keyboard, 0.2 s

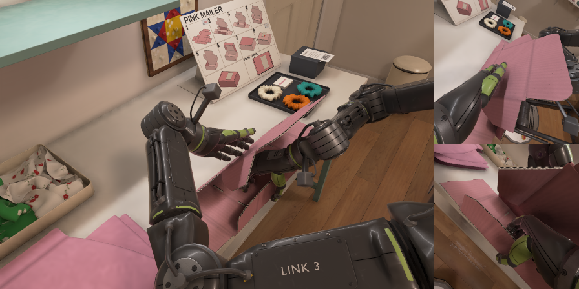R 109 581 518, -6 100 2, -92 -6 39, 57, tips 15 13 125, 21 85 125, 4 86 125, -12 79 122, -28 80 109. L 77 472 496, 74 57 -34, -17 -33 -93, 29, tips 55 -104 75, 27 -143 97, 4 -153 102, -17 -143 100, -40 -123 85. Base. Camera 596, 0 64 77, 100 0 0

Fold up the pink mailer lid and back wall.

R> x3 L> d2 f3 s2 i1 e1 j1 x1 ring -1 0 -1
